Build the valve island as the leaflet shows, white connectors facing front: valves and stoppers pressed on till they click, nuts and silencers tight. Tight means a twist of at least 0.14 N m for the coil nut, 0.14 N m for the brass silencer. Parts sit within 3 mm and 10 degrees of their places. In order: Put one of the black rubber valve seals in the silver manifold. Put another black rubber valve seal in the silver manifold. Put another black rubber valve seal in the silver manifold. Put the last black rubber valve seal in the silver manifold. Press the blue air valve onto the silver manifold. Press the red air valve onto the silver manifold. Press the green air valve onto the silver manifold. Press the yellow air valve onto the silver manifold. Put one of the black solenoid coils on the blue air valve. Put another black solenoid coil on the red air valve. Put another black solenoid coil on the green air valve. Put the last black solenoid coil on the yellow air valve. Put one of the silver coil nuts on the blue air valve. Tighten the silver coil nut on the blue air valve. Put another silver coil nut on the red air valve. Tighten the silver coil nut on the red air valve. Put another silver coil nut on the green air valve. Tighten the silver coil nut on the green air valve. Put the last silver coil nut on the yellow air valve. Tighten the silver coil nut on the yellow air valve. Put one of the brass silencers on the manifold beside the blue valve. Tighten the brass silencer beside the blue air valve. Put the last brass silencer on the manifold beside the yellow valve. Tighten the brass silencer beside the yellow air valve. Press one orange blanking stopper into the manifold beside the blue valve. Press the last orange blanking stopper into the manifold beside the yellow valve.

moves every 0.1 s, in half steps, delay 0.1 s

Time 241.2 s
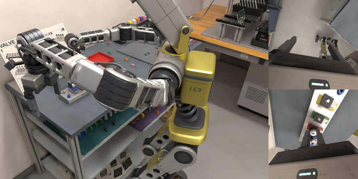C536 R425680524500600500595500468021e490627555 L432625402500600500529500596110e491581363

R500502500500602500500
R500502500500564500500
R500502500500522500500
hold
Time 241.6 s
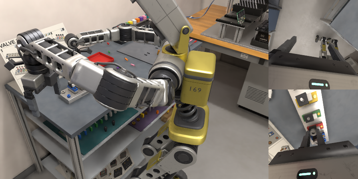C536 R425680524500600500569500427021e490627555 L432625402500600500529500596110e491581363

hold
R500502500500500500515
R500502500500500500508
hold
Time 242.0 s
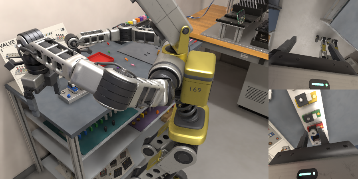C536 R425680524500600500568500427029e490627555 L432625402500600500529500596110e491581363

hold
R500498500500474500500
R500498500500430500500
R500500500500400500500
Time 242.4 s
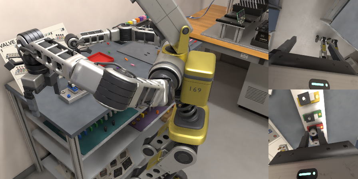C536 R425680524500600500579500438029e490627555 L432625402500600500529500596110e491581363

R500500500500390500500
R500498500500390500500
R500498500500390500500
R500500500500390500500
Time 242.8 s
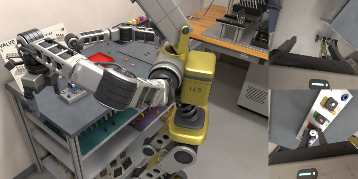C536 R425680524500600500599500516029e490626555 L432625402500600500529500596110e491581363

R500500500500390500500
R500500500500388500500
R500500500500388500500
R500500500500390500500
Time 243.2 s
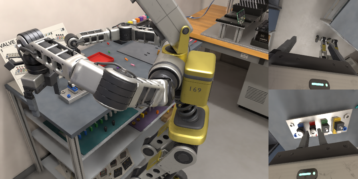C536 R425680524500600500553500585029e490626555 L432625402500600500529500596110e491581363

R499500498500390500500
R499500498500390500500
R500500500500390500500
R500500500498390501500
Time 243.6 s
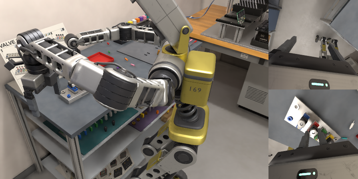C536 R424680524500600500472500596029e490626555 L432625402500600500529500596110e491581363

R498500501498390501500
R498500501500388500500
R500500500500388500500
R500500500500390500500
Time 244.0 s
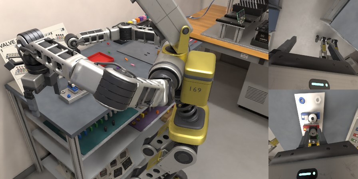C536 R424680524500600500409500542029e490625555 L432625402500600500529500596110e491581363

R500500500500390500500
R500500500500390500500
R500502500500390500500
R500502500500390500500
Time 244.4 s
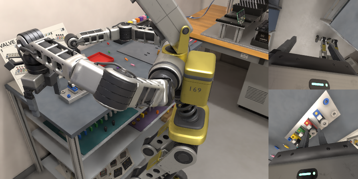C536 R424680524500600500413500451029e490625555 L432625402500600500529500596110e491581363

R500500500500390500500
R500500500500388500500
R500500500500388500500
R500500500500416500500
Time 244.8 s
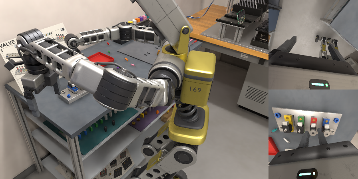C536 R424680524500600500480500402029e490625555 L432625402500600500529500596110e491581363

R500500500500460500500
R500500500500490500485
hold
R500500500
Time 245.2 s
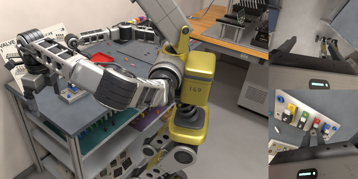C536 R424680524500600500497500400021e490625555 L432625402500600500529500596110e491581363

hold
R500500500500526500492
R500500500500570500500
R500502500500600500500
R500502500500608500500
